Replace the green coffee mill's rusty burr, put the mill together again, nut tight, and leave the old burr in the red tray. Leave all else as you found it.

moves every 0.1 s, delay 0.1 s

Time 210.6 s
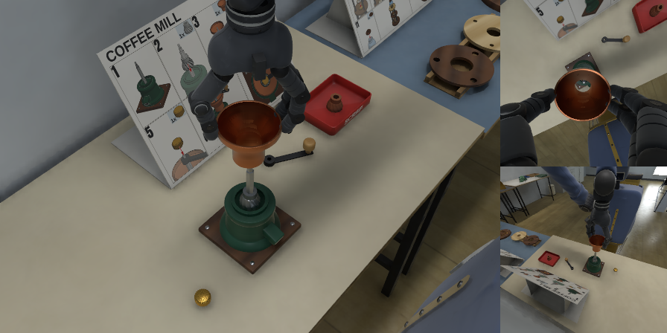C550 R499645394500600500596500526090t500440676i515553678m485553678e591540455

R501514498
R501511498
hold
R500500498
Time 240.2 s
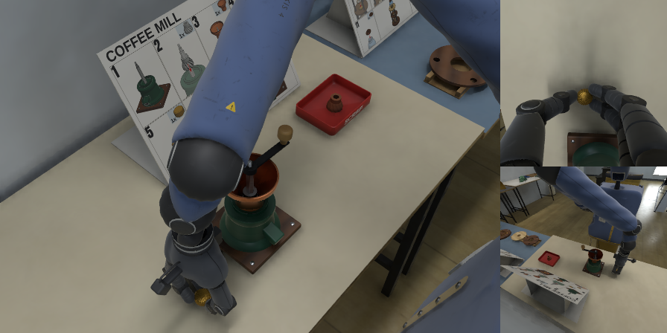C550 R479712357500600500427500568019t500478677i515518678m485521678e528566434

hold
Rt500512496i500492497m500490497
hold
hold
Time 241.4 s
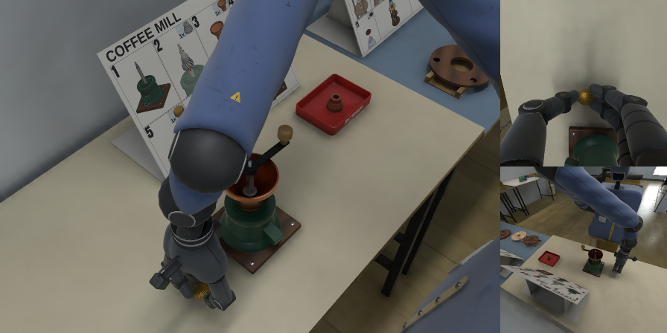C550 R479708357500600500427500568016t500481676i515518678m485521678e530563434

hold
hold
hold
R500493498
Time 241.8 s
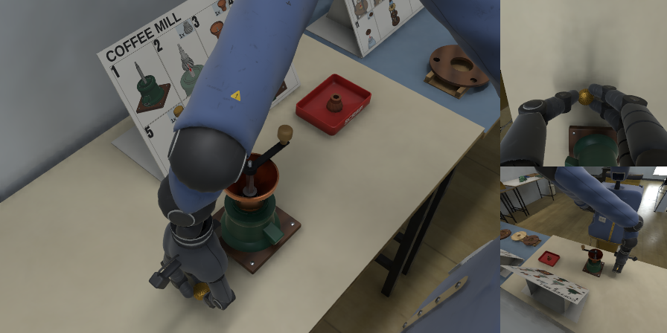C550 R479707357500600500427500568016t500481676i515518678m485521678e530563434

R500486498
R500482499
R500481499
R500479499
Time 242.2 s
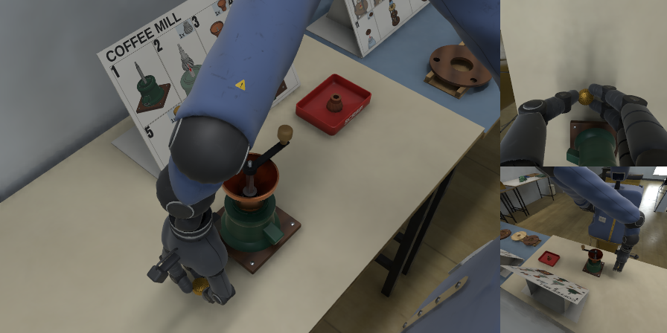C550 R479702357500600500427500568016t500481676i515518678m485521678e533560434

R500477499
R500474499t500511496m500489496e514485499
R500472498500499500500e515483498
R500470498
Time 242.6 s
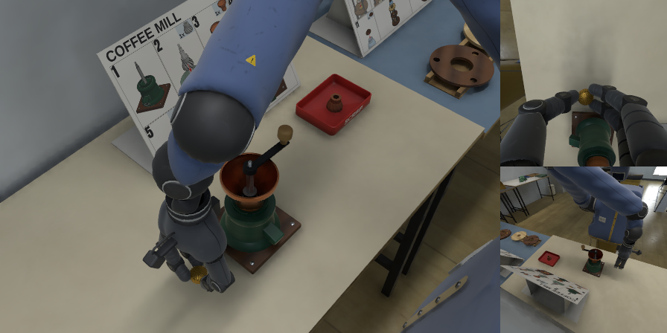C550 R479691357500600500426500568016t500481676i515518678m485521678e538554434

R500469499
R499466499
R499464500
R500463500
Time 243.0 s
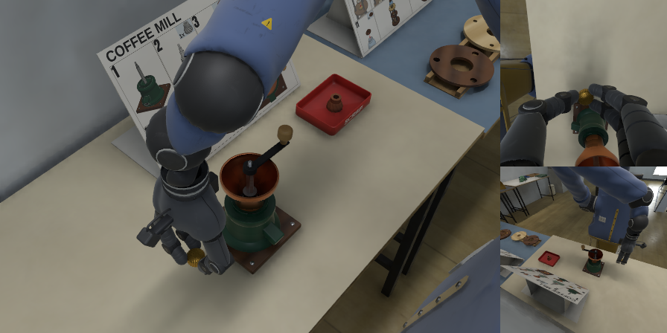C550 R479677357500600500426500567016t500481676i515518678m485521678e546547433

R502462501500499500500e522482496
R505462506
R508462512500499499500
R512470520
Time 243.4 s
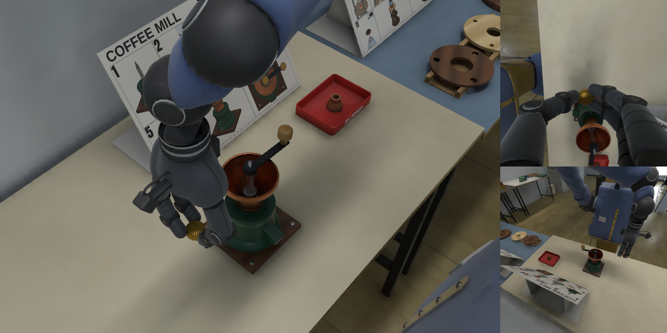C550 R480661359499600500425500566016t500481676i515518678m485520678e556539433

R515481526
R517489529501499500500
R517494528
R516497526e525500515
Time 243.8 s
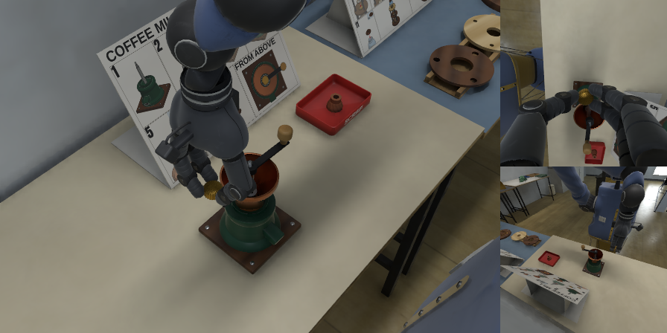C550 R487653371499600500424500565016t500481676i515518678m485520678e570536439

R514498525e523500514
R514498522e520501513
R513499520e519502512
R511499519e518502511
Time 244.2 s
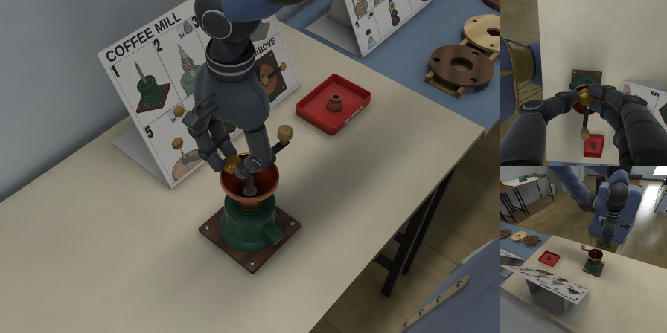C550 R494653383499600500424500565016t500481676i515518678m485520678e581536446

R510499517
R510501515
R509505513
R506508509
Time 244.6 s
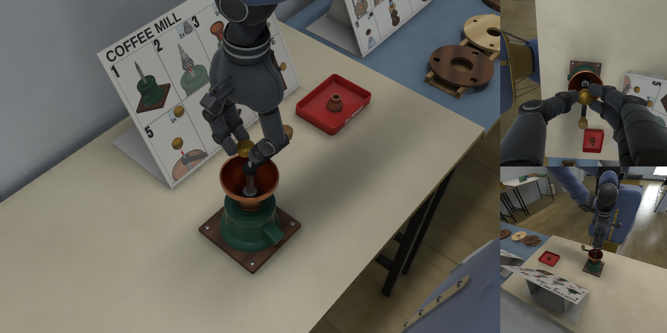C550 R498654391500600500424500565016t500481676i515518678m485520678e588537450

R503510505
R501511501
R501510499
R501508499
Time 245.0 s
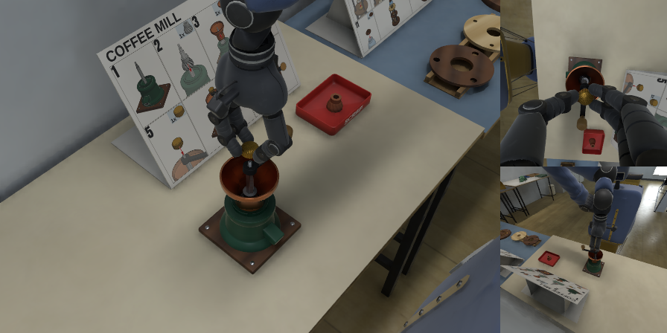C550 R500658393500600500424500565016t500481676i515518678m485520678e588540453

R500506499
hold
hold
Rt500510496m500488495
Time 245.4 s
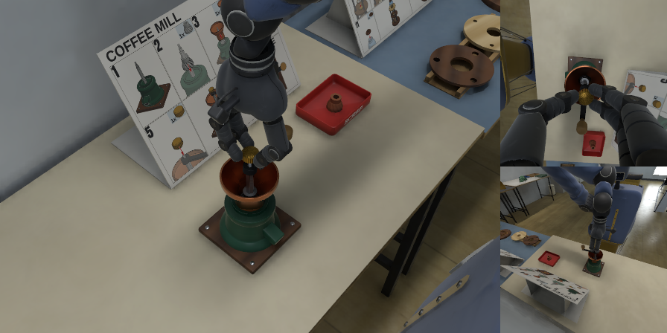C550 R500661393500600500424500565016t500481676i515518678m485520678e587541454

hold
hold
R500500498
R500501498
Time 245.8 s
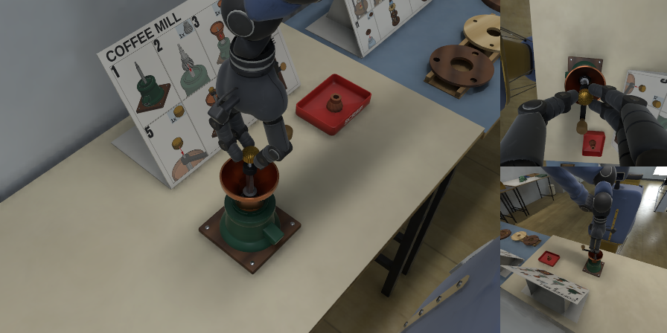C550 R500661393500600500424500565016t500480677i515517677m485520677e587541454

R500501498500499500500
R500501498
R500501498
R500501499
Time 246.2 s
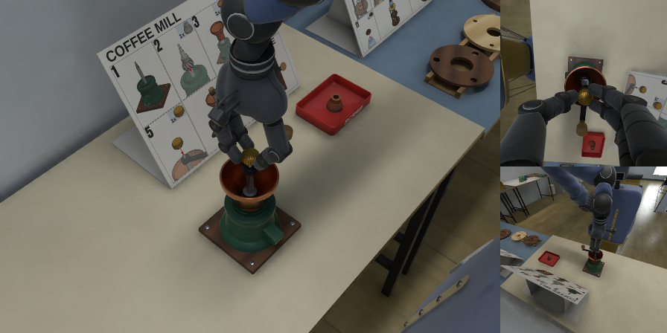C550 R500662393500600500424500565016t500480677i515517677m485520677e586541455

R499501499
hold
R500501498
R500501498
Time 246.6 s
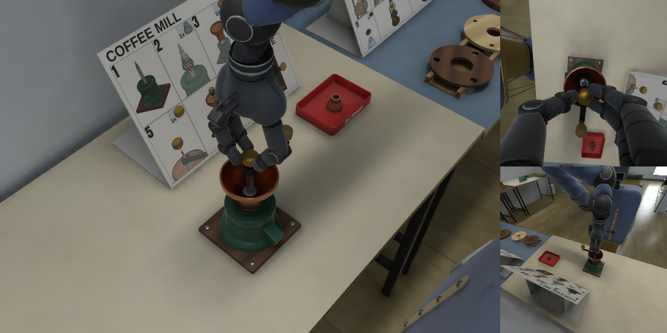C550 R499663393500600500424500565016t500480677i515517677m485520677e586542455

hold
hold
R501500499e501500500
R501501498e501500500
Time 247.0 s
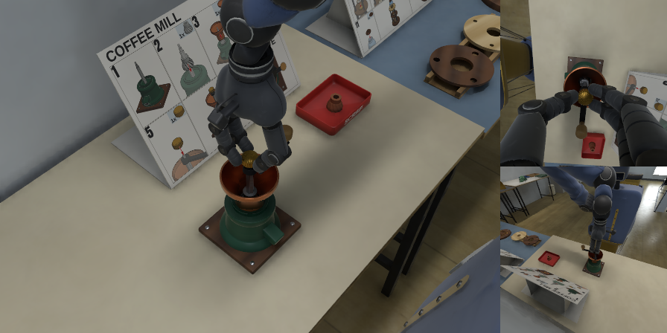C550 R499663393500600500424500565016t500480677i515517677m485520677e585542455

R501501498
R500501498
R500501498
R501501498
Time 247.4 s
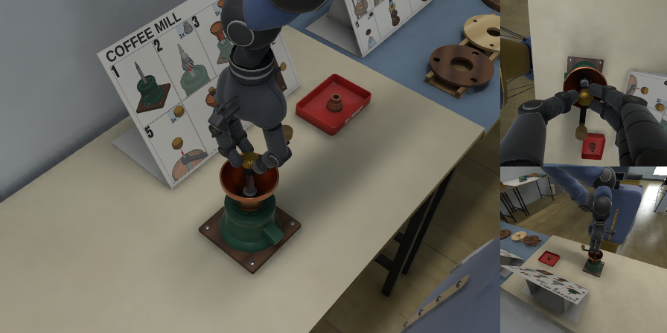C550 R499664393500600500424500565016t500481676i515517677m485520677e585542455

hold
hold
hold
R500501498500515500500
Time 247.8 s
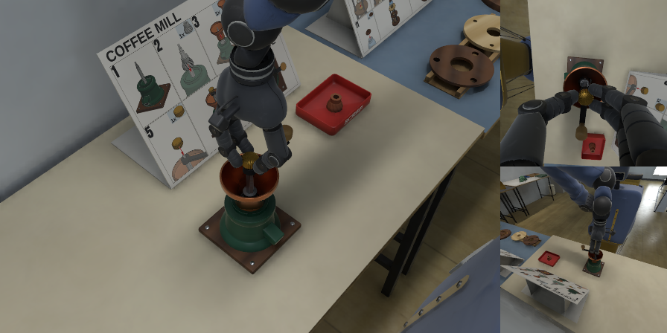C550 R500664393500600500424500565016t500481676i515517677m485520677e585542455

R500500498500529500500
R500500498500533500500e497505505
R500501498500534499500
R500501498500534499500
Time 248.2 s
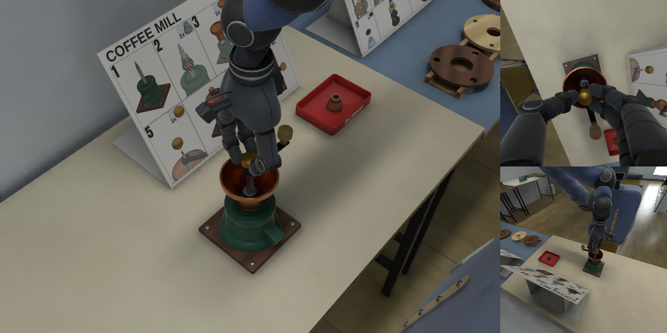C550 R499664393499600500456499590016t500481676i515517677m485520677e584543456

R500500498500534500500e498507506
R500500498500534500500
R500501498500534500500e498506505
R500501498500535500500
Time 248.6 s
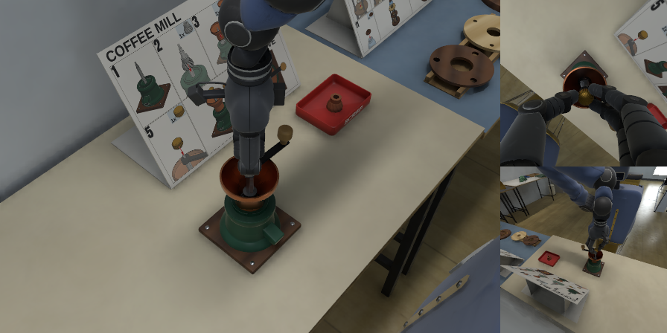C550 R499664393500600500506500600016t500481676i515517677m485520677e583545458

R500500498500534500500
R500500499500534500500e498507506
R500500498500534500500
R500500498500534500500
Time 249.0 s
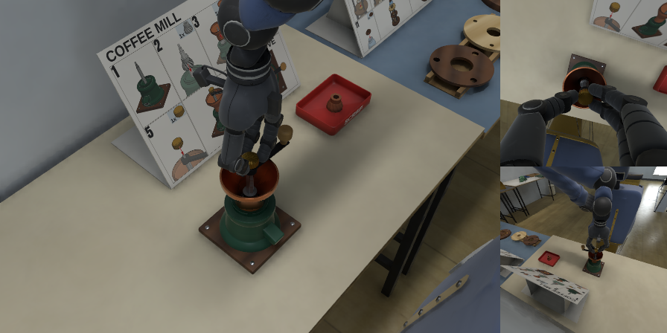C550 R498664394500600500555500584016t500481676i515517677m485520677e582547459

R500500499500534500500e498506506
R500500498500534500500
R501500498500534500500e499506506
R501500498499534500500
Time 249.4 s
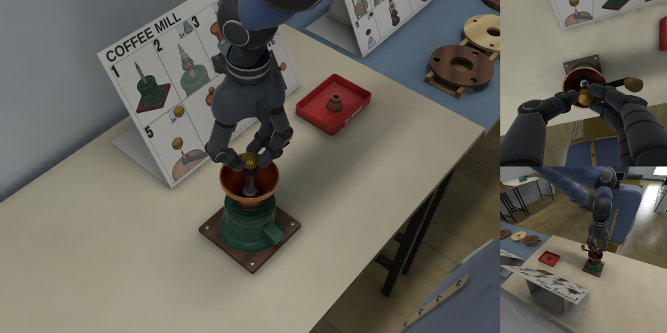C550 R498664394500600500589500546016t500480676i515517677m485520677e581549461

R501501498500534500500
R501501499500534500500e498506504
R500500498500534500500t500511497m500490497
R501500498500534500500
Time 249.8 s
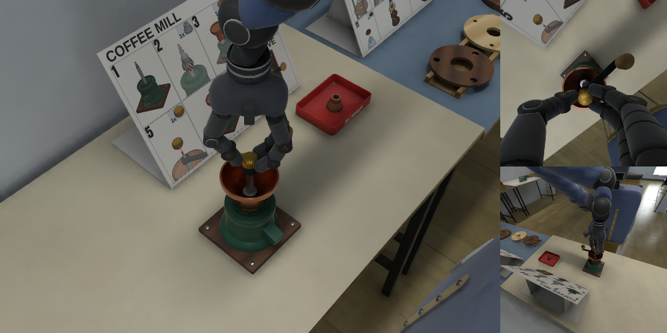C550 R499665394499600500600501502016t500480676i515517677m485519677e581551463

R501501498499535500500e499508506
R501500498499534500500
R501500498500534499500
R500501498500534499500e497506504
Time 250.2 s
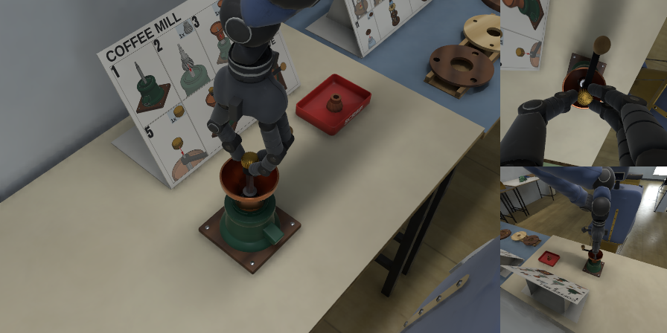C550 R499664395499600500585501447016t500479677i515516677m485519677e581554465

R500501498500534500500
R501500498500534500500e504497498
R501500498500534500500e507489493
R501500497500534500500
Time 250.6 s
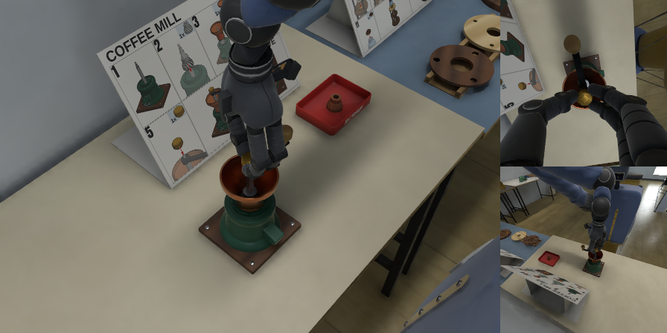C550 R499664395500600500548500412016t500480677i515516677m485519677e580554465

R501500497500534500500e501503503
R501501498499534500500
R500501497499534500500e499506506
R500501498500534500500
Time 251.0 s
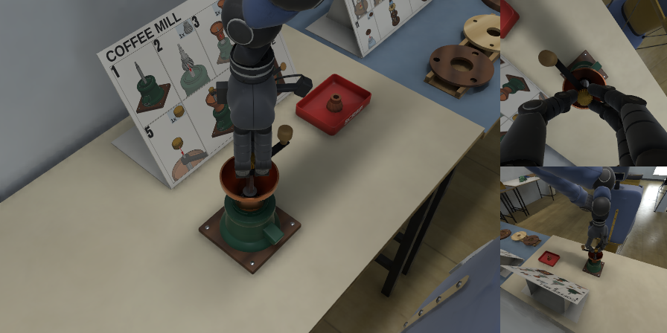C550 R500665394499600500498500400016t500479677i515516677m485519677e581553464

R500501497500535500500
R501501497500535500500
R501501497499534500500e500506504
R501501497499534500500e501502502
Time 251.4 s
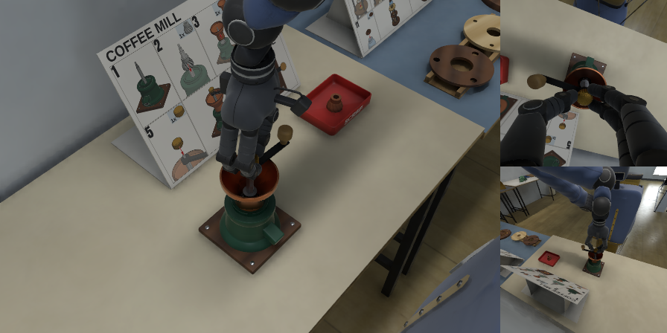C550 R500665394499600501449500414016t500479677i515516677m485519677e580555465

R501501497500535500500e505492495
R501501497500534500500e505491494
R501500498500534500500
R500500498499534500500e500506505
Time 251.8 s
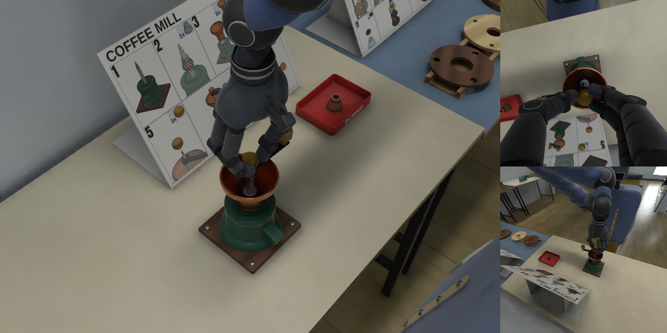C550 R500665394500600501413500450015t500480677i515516677m485519677e581552463

R500501498499534500500
R500500497500534500500
R500500497500532500500e498506504
R500501498500520500500
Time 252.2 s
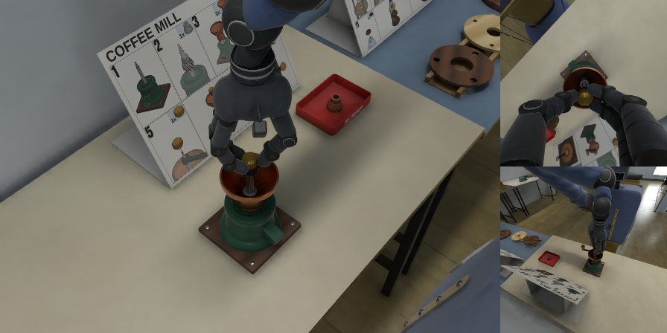C550 R500665393500600500400500499015t500480677i515516677m485520677e580554465

R500500498500507500500
hold
hold
R500499498
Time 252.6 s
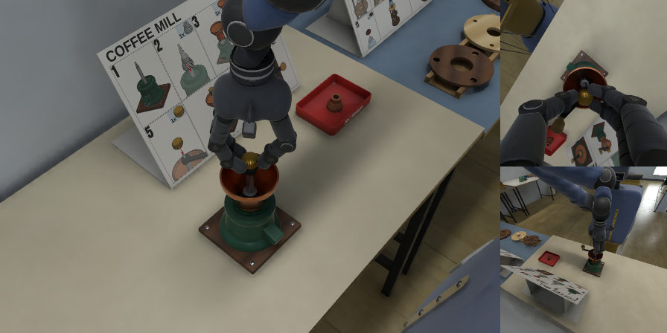C550 R500665393500600500401500511015t500480677i515516677m485520677e580554465

R500498498
R500497498
R500496498
hold
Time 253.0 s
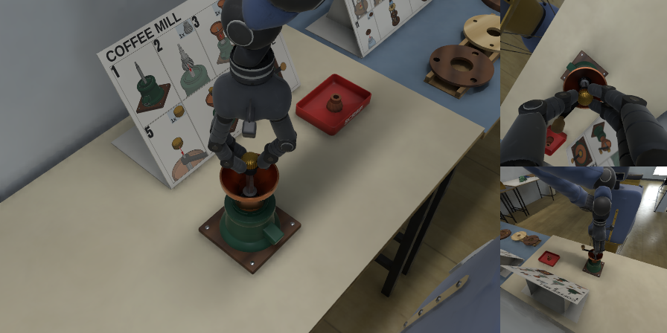C550 R500664393500600500401500511016t500480677i515516677m485520678e580554465

hold
R501498498t500509497i500496499m500492498
R501499498t500503499i500499499m500497499
Rt500499500i500501500m500501500
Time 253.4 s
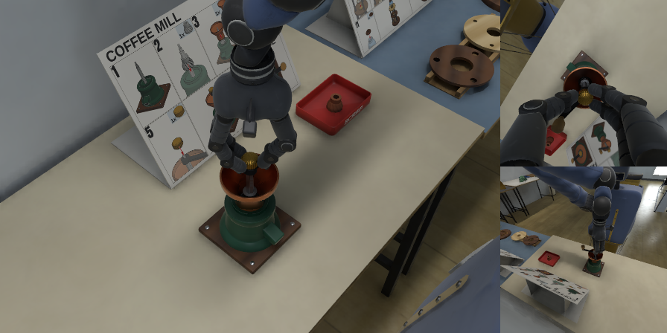C550 R500664393500600500401500511016t500480677i515517678m485520678e580554465

Rt500497500i500502500m500502500
Rt500496500i500503500m500503500
Rt500495500i500504500m500503500
Rt500490500i500512500m500511500
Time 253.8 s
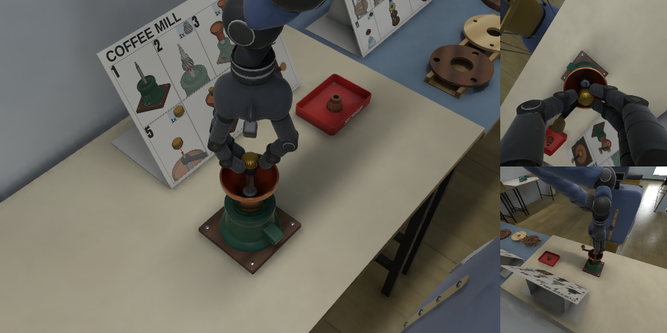C550 R500664393500600500401500511021t500477677i515520678m485523678e580554465

Rt500492499i500510500
Rm500505499
Rm500499500
R500499499500497500500m500498500
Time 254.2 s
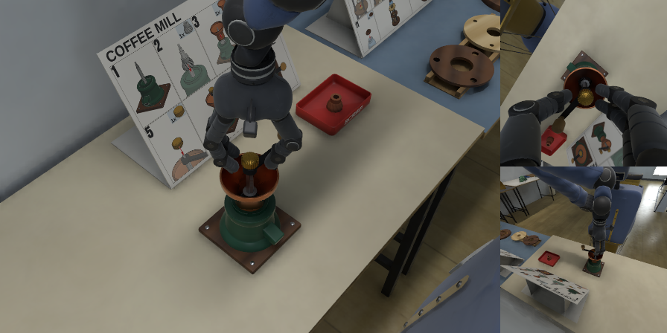C550 R500664393500600500401500511041t500468677i515530678m485532678e580554465

R499499499500480500500
R499499499500462500500e503496498
R499499499500454500500
R500499500501454500500e504494497
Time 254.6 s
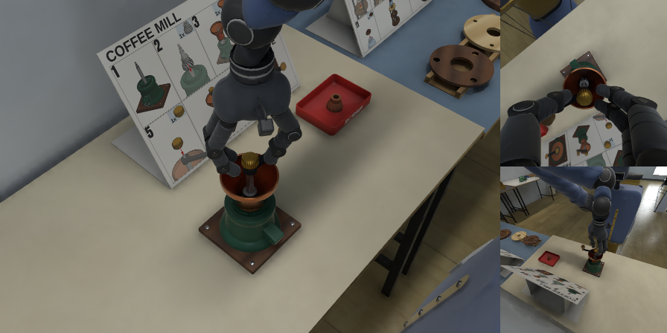C550 R500664393500600500402500481040t500468676i515531678m485531678e581553464

R500500500501453500500
R499500499500453500500e504495497
R499500499500453500500
R500499499500453500500
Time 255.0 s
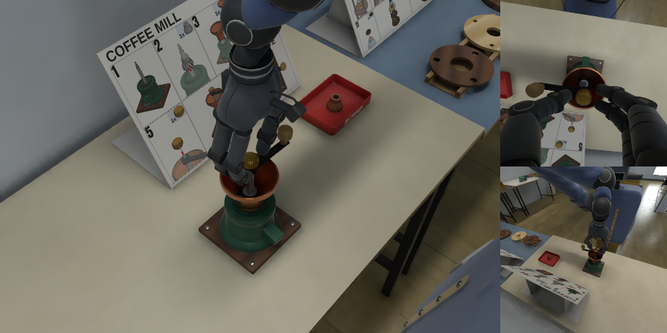C550 R499665394500600500446500416040t500468676i515531678m485531678e582550462

R500499499500453500500e503495497
R499499499500453500500
R499499499501454500500e503494495
R499499499501453500500
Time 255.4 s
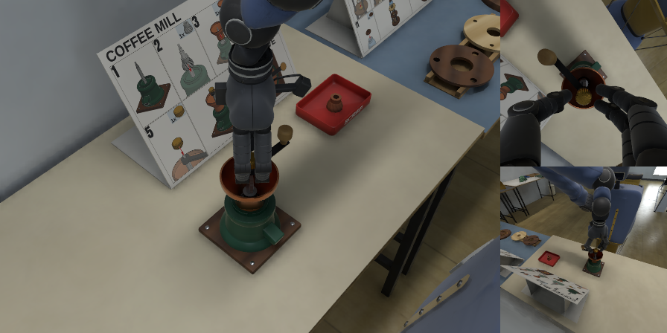C550 R499665394500600500515500401040t500468676i515531678m485531678e583548460

R499498498500453500500e504494495
R500499498500453500500
R500499498500453500500e503495496
R499499498500452500500
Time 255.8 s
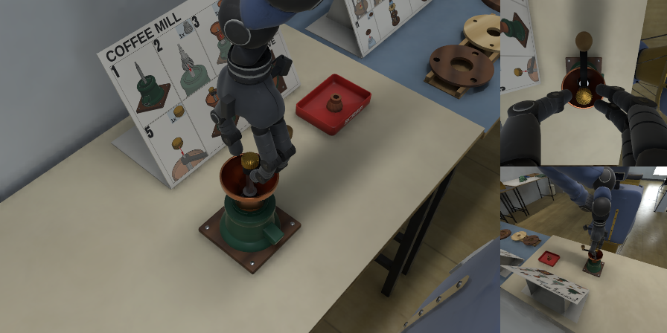C550 R499665394500600500577500436040t500468676i515531678m485531678e584545457

R499499498500453500500e503494495
R500499498500453500500
R500499498500453501500
R500499498500453501500e504494495
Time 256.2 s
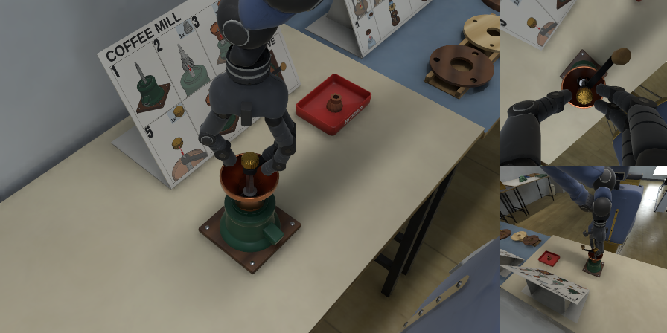C550 R499665394500600500600500503040t500468676i515531678m485531678e585542455

R500499498500453500500
R500499498501453500500
R500500498500454500500e503494494
R501499498500453500500
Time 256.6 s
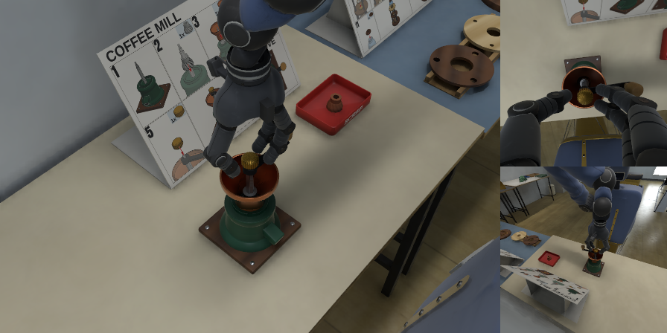C550 R499665394500600500574500568040t500468676i515531678m485531678e585539452

R501499498500452500500
R501499498500453500500e504495495
R500499499500453500500
R500499498500453500500e504494494
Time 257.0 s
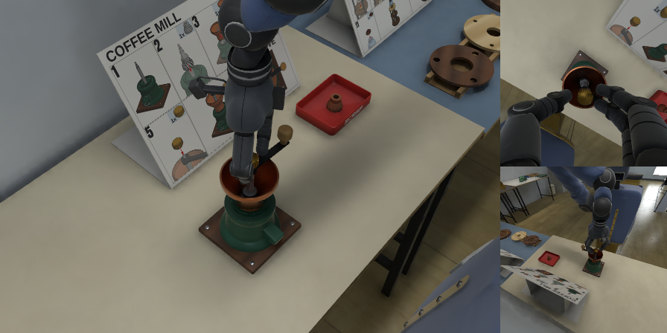C550 R499665393500600500519500598040t500468676i515531678m485531678e587536448

R501499498500453500500
R501499499500453500500e504494494
R501499499500454500500
R501499498500464500500
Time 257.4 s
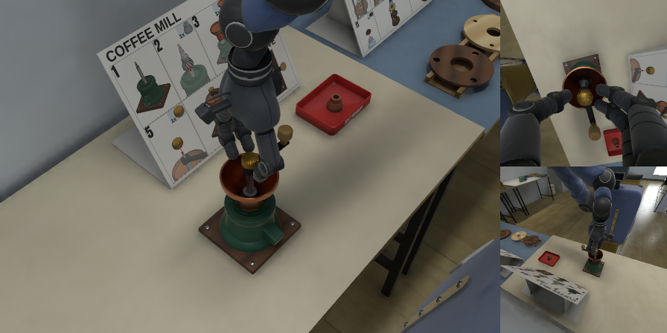C550 R499665393500600500449500586040t500468676i515531678m485531678e588533445

R500499498500483500500
R500499499
hold
hold
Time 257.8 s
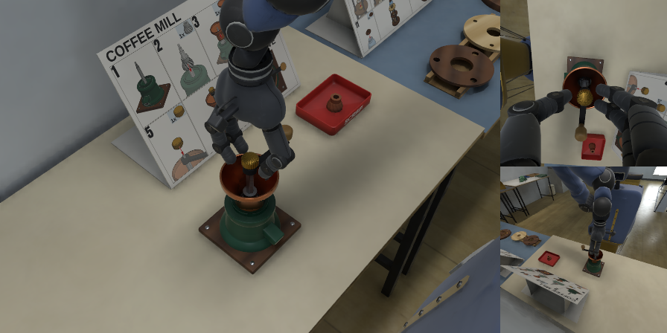C550 R499665393500600500424500565040t500468676i515531678m485531678e589532444

Rt500505500i500496500m500495500
hold
Ri500496500m500495500
Rt500504500i500496500m500495500
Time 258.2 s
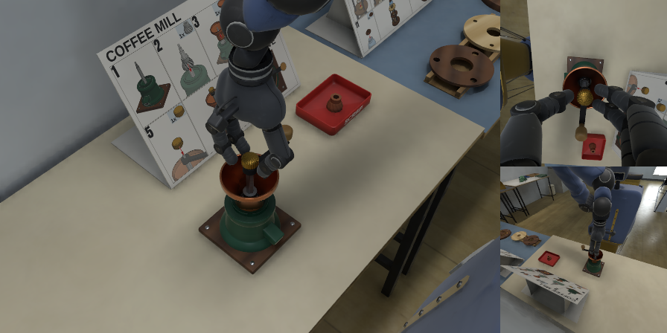C550 R499665393500600500424500565033t500472676i515527678m485527678e589532444

Rt500504500i500496500m500495500
Rt500504500i500496500m500495500
Rt500504500i500496500m500495500
Rt500504500i500496500m500495500
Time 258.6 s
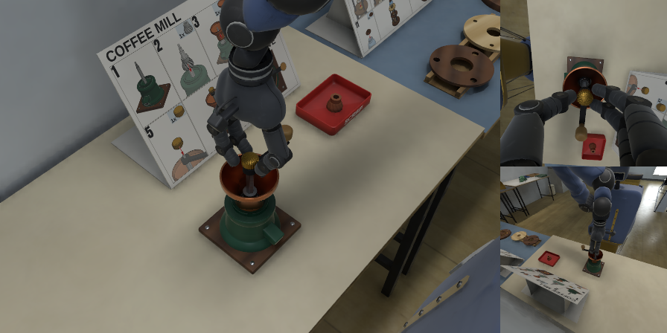C550 R499665393500600500424500565024t500476676i515524678m485522678e589532444

Rt500504501i500496501m500500499
Rt500499500i500496500m500501499
Ri500495500
Rt500506498i500497499m500497499
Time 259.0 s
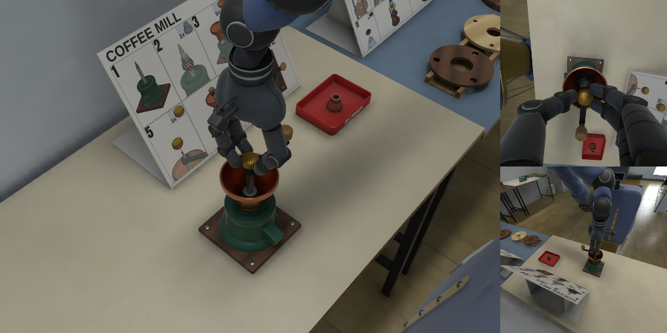C550 R499665393500600500424500565020t500478677i515519678m485522678e589532444

Rt500515495i500491496m500490497
Rt500516495i500490496m500489497
Rt500516494i500489496m500488496
Rt500517493i500488496m500487496
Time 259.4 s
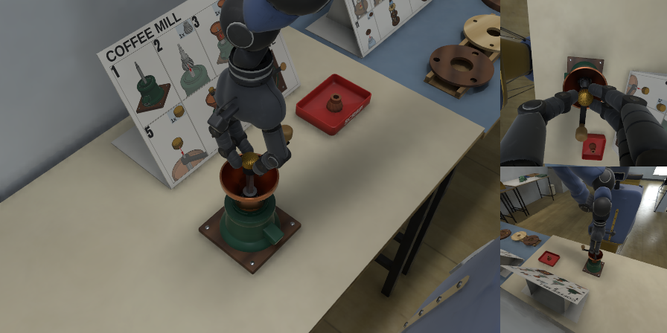C550 R499665393500600500424500565016t500480676i515517677m485520678e589532444

hold
hold
R499499498500517500500t500519492i500487495m500486495e499501502
R499499498500533500500t500521491i500485494m500484494
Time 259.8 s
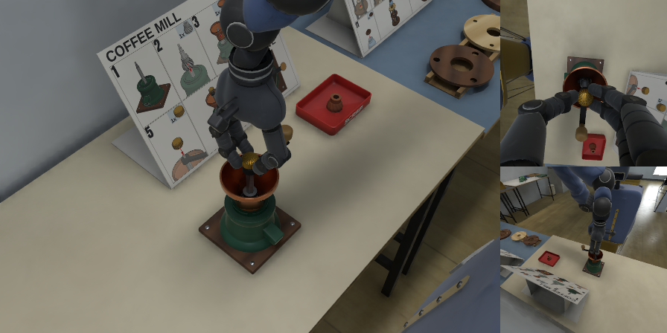C550 R499665393500600500424500565015t500481676i515517678m485520678e589532444

R499499498500539500500t500523489i500484493m500482493
R499499499500539500500e498507507
R499499499500539500500
R500499499501539500500
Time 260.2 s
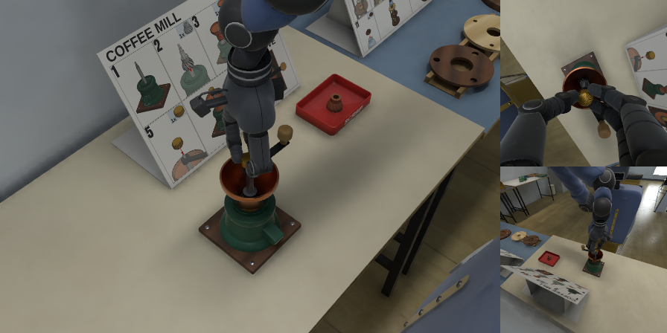C550 R499665393500600500477500597014t500481676i515516677m485520677e588534446

R500499499500539500500e498506507
R500499499500540500500
R501499499500539500500
R501499499500539500500e498507507
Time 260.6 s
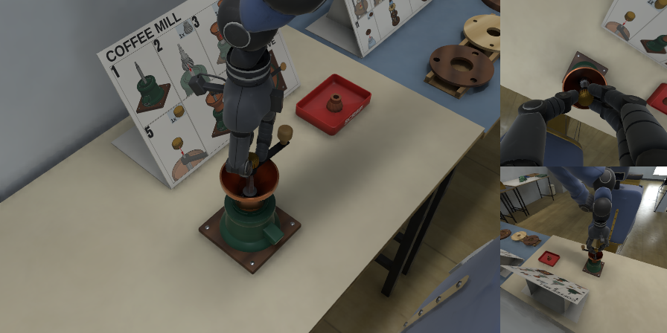C550 R498665393500600500536500593014t500481676i515516677m485520677e587536449

R501499499500539500500
R501499499500539500500
R502499499500540500500e498507507
R502499498500540500500
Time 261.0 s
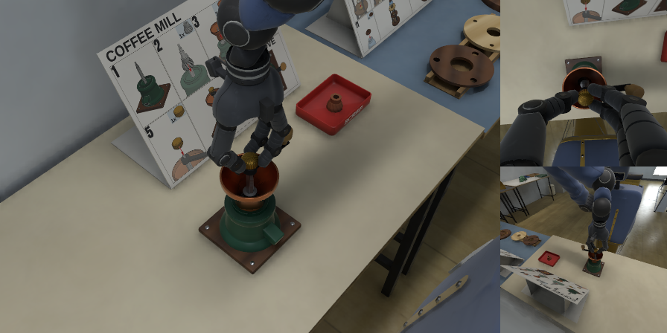C550 R498665394500600500582501557014t500481676i515516677m485520677e586540452

R502499498500539500500
R502499498500538500500e498506505
R502499498500539499500
R502499498500540499500
